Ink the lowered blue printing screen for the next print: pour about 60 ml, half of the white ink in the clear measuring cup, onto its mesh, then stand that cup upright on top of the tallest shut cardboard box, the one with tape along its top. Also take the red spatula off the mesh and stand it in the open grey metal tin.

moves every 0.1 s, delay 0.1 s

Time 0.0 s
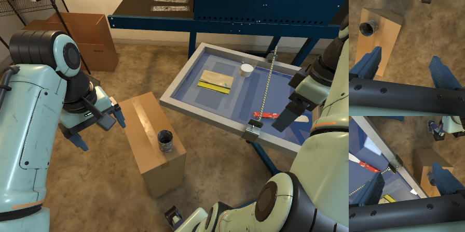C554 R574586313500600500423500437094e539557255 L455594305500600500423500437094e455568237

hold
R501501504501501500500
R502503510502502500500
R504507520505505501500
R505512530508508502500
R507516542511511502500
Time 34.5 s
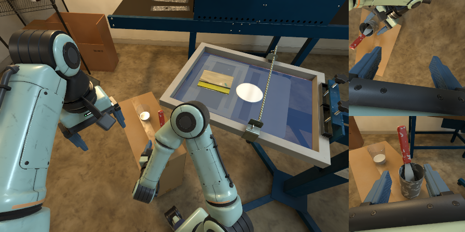C554 R483665337513532594598482493064e511590315 L455594305500600500423500437094e455568237

done
